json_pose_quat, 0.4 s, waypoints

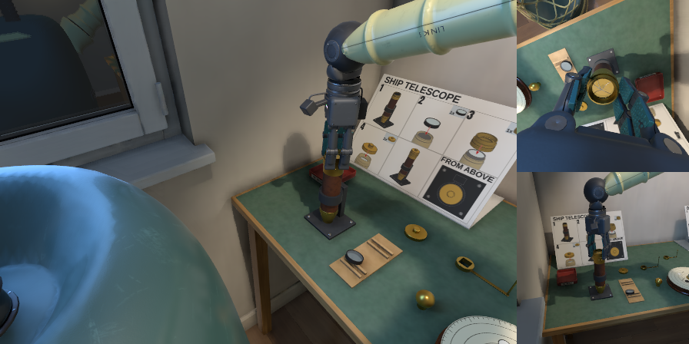R 628 80 993, -1 0 -100, 79 62 -1, 48. Base. Camera 97 -186 1362, 59 56 -58, 66 -75 -5
{"arm": {"position": [0.628, 0.080, 0.993], "rotation": [0.005, -0.437, -0.899, 0.001], "gripper": 0.048}, "base": [0.000, 0.000, 0.000]}

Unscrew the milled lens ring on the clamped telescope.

{"arm": {"rotation": [0.004, -0.026, -1.000, -0.003], "gripper": 0.038}, "base": [0.000, 0.000, 0.001]}
